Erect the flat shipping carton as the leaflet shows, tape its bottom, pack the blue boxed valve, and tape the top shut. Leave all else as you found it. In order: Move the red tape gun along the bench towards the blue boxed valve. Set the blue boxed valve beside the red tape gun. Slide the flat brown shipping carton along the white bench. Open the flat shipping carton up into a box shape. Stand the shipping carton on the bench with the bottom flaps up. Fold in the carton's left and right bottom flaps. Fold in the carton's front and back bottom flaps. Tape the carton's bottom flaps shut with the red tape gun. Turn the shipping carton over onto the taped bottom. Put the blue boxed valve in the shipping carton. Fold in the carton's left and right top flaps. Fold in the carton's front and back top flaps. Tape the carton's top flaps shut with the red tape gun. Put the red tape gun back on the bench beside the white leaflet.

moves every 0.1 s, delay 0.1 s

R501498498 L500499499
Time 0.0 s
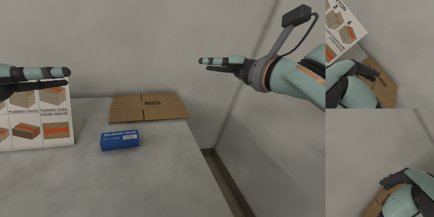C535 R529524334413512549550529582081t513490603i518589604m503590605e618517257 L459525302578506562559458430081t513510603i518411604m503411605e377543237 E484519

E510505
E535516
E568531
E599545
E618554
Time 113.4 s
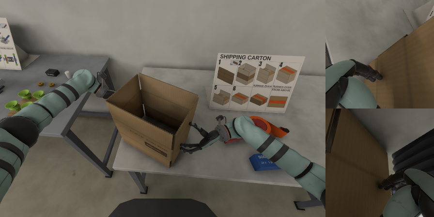C551 R522619313405478520470574439081t511490602i516581606m503590605e610600257 L459619349567532433466433434081t513510602i519420606m504411606e404579292 E500545

hold
Li499502500
hold
Ri505493501 Li500501500
Li500501500
Ri506493502
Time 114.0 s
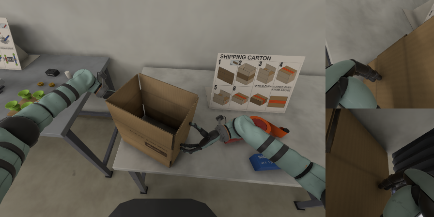C551 R522619313405478520470574439081t511490602i516581606m503590605e610600257 L459619349567532432466433435081t513509602i517420606m504411606e404579292 E500545

Ri506492502
Ri506493502 Li500501500
Ri506494501
Ri506495501
Ri506496500
hold
Ri507497500
Ri507496501 Li501502501
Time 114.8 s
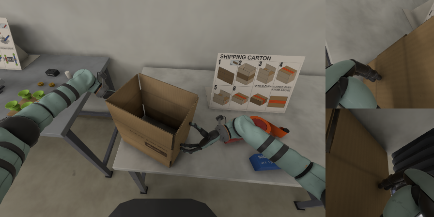C551 R522619313405478520470573439081t511490602i517581606m503590605e610600257 L459619349567531432465433435081t513509602i517419606m504411606e405579293 E500545

Ri507495502
hold
Ri507496501
Ri507497500
Ri507499500 Li501501500
Ri507500500
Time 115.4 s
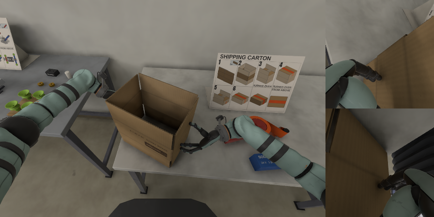C551 R522619313405478520470573439081t511490602i518581606m503590605e610600257 L459619349567532432466433435081t513509602i517420606m504411606e404579293 E500545

Ri507500500 Li501500500
hold
Ri507500499
hold
Ri507500500 Li502499500
Ri506498501
Ri506496502 Li502499499
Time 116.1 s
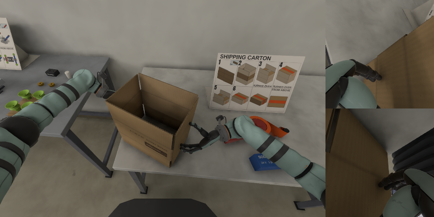C551 R522619313405478520470573439081t511490602i518583605m503590605e610600257 L459619349567531432466432435081t513509602i517420606m504411606e404579293 E500545

Ri506497501 Li502498499
Ri506498500
Li501501501
hold
Ri505497501 Li501502501
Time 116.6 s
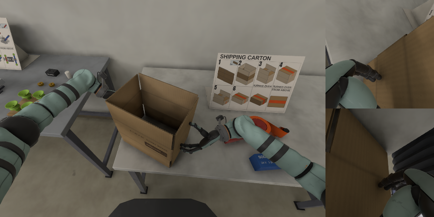C551 R522619313405478520470573439081t511490602i518582605m503590605e610600257 L459619349567531432466432435081t513509603i517419606m504411606e405579293 E500545

Ri505495502 Li501499499
hold
Ri505497501
Ri505497500 Li501501501
Ri505498500 Li501502501
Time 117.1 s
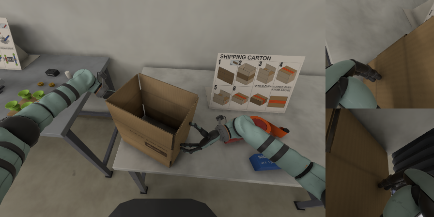C551 R522619313405478520470573439081t511490602i518582606m503590605e610600257 L459619349566531432465432435081t513509603i517419605m504411606e405579293 E500545

Ri505499500
Li501501500
Ri505498500
hold
R504497497t507504501i505497501e500503494 L498498501i501502501
R517492490i505497501 L485493509
R522490490506500500500i500500501 L481490510503501500500t499500501i500495499e507495506
R517488498514498498500t498499501i496507499 L490491503506504499500t497503501i500492498e505500503
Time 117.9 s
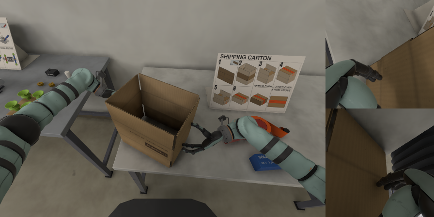C551 R525617311405478521470573439080t516493603i522580606m503590605e613599253 L456618351566531432466432435079t516507603i518420607m504411606e406578293 E500545

R513487504520496495500t496497500i496508498 L496493499507505499500i500491498
R512485508524494494500t496497500i497506498 L498494498507506499500t498503500
R513484510526493493500t498497500 L498494498508507498500
R513484510527492493500 L497493499510508498500
R513484509526490493500 L497492498510508498500
